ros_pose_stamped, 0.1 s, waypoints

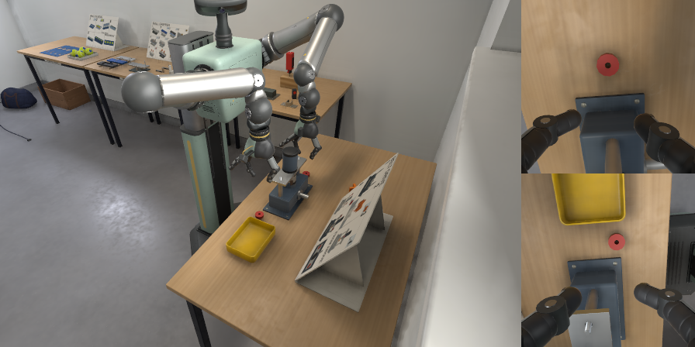R 391 -313 1002, 0 1 -100, -100 0 0, 42, tips 0 -31 144, 23 102 129, 0 29 146, -23 102 129. L 422 -23 931, 0 0 -100, 99 -15 0, 42, tips 0 30 145, 23 -103 129, 0 -29 146, -23 -103 129. Base. Camera 820 -1002 1625, -42 68 -60, 86 51 -3
right_pose: {position: {x: 0.3915, y: -0.3130, z: 1.0024}, orientation: {x: -0.707, y: 0.707, z: 0.002, w: 0.002}}
right_gripper: {position: 0.0420}
right_thumb: {thumb_x: 0.0000, thumb_y: -0.0308, thumb_z: 0.1444}
right_index: {index_x: 0.0230, index_y: 0.1019, index_z: 0.1291}
right_middle: {middle_x: 0.0000, middle_y: 0.0289, middle_z: 0.1462}
right_ring: {ring_x: -0.0230, ring_y: 0.1022, ring_z: 0.1293}
left_pose: {position: {x: 0.4222, y: -0.0231, z: 0.9306}, orientation: {x: 0.759, y: 0.651, z: 0.001, w: 0.001}}
left_gripper: {position: 0.0422}
left_thumb: {thumb_x: 0.0000, thumb_y: 0.0305, thumb_z: 0.1446}
left_index: {index_x: 0.0230, index_y: -0.1029, index_z: 0.1289}
left_middle: {middle_x: 0.0000, middle_y: -0.0294, middle_z: 0.1459}
left_ring: {ring_x: -0.0230, ring_y: -0.1029, ring_z: 0.1289}
base: {forward: 0.0000, left: 0.0000, turn_left: 0.000}

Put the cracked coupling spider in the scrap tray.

right_pose: {position: {x: 0.3912, y: -0.3142, z: 1.0025}, orientation: {x: -0.705, y: 0.709, z: 0.005, w: 0.003}}
right_gripper: {position: 0.0427}
right_thumb: {thumb_x: 0.0000, thumb_y: -0.0306, thumb_z: 0.1444}
right_index: {index_x: 0.0230, index_y: 0.1013, index_z: 0.1296}
right_middle: {middle_x: 0.0000, middle_y: 0.0287, middle_z: 0.1462}
right_ring: {ring_x: -0.0230, ring_y: 0.1020, ring_z: 0.1295}
left_pose: {position: {x: 0.4223, y: -0.0491, z: 0.9760}, orientation: {x: 0.765, y: 0.644, z: -0.002, w: 0.002}}
left_gripper: {position: 0.0434}
left_index: {index_x: 0.0230, index_y: -0.1020, index_z: 0.1296}
left_middle: {middle_x: 0.0000, middle_y: -0.0292, middle_z: 0.1459}
left_ring: {ring_x: -0.0230, ring_y: -0.1020, ring_z: 0.1295}
base: {forward: 0.0004, left: 0.0000, turn_left: 0.000}
